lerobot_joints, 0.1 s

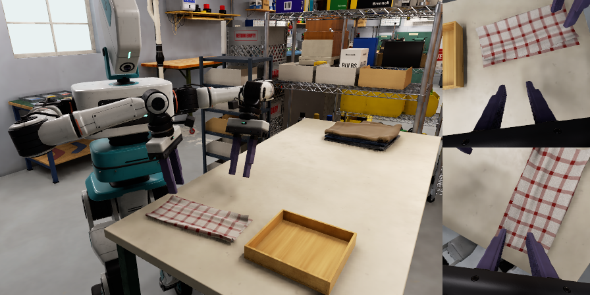R joints 93 11 -79 98 -85 92 42, 393 52 77, 1 16 -99, 71 -70 -11, 40. L joints 103 74 -91 119 -77 74 -20, 438 245 91, 24 -35 -90, -90 -44 -7, 40. Torso joints 230. Base. Camera 1203 -226 499, -83 44 -34, 48 88 -2
{"right_j1.pos": 93.0, "right_j2.pos": 11.2, "right_j3.pos": -79.2, "right_j4.pos": 97.8, "right_j5.pos": -85.5, "right_j6.pos": 91.7, "right_j7.pos": 42.3, "right_grip.pos": 31, "left_j1.pos": 103.2, "left_j2.pos": 73.7, "left_j3.pos": -90.9, "left_j4.pos": 118.6, "left_j5.pos": -76.8, "left_j6.pos": 73.5, "left_j7.pos": -19.7, "left_grip.pos": 31, "t1.pos": 229.6, "forward.pos": 0.0, "left.pos": 0.0, "turn_left.pos": 0.0}

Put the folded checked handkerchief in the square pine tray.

{"right_j1.pos": 92.1, "right_j2.pos": 13.4, "right_j3.pos": -78.2, "right_j4.pos": 96.5, "right_j5.pos": -85.5, "right_j6.pos": 91.1, "right_j7.pos": 30.7, "right_grip.pos": 31, "left_j1.pos": 102.6, "left_j2.pos": 72.6, "left_j3.pos": -91.0, "left_j4.pos": 118.7, "left_j5.pos": -77.3, "left_j6.pos": 72.6, "left_j7.pos": -17.9, "left_grip.pos": 31, "t1.pos": 229.6, "forward.pos": -0.1, "left.pos": 0.0, "turn_left.pos": 0.0}
